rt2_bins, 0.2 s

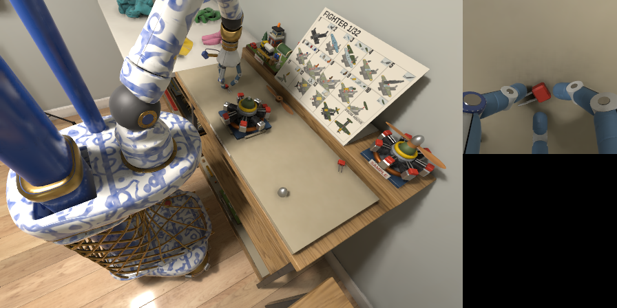R 447 245 890, 0 -1 -100, 81 59 0, 35, tips 0 -25 147, 22 13 147, -22 13 147. Base. Camera 37 -445 1451, 35 49 -80, 88 -47 10

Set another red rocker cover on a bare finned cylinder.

0 128 128 120 128 128 128 195 128 128 128 127 127 128 129 127 128 128 128 128
